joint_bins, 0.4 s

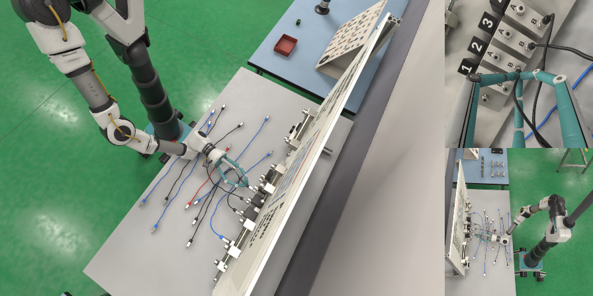R joints 27 18 -84 50 -71 -68 -39, 657 -125 74, 99 -14 0, 0 0 -100, 0, tips 0 -5 197, 4 4 198, -3 2 197. Torso joints 528. Base. Camera 710 -396 1038, -22 33 -92, 81 59 2

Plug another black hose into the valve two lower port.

128 124 128 123 128 128 129 2 128 120 131 138 134 133 122 132 133 128 128 128 128
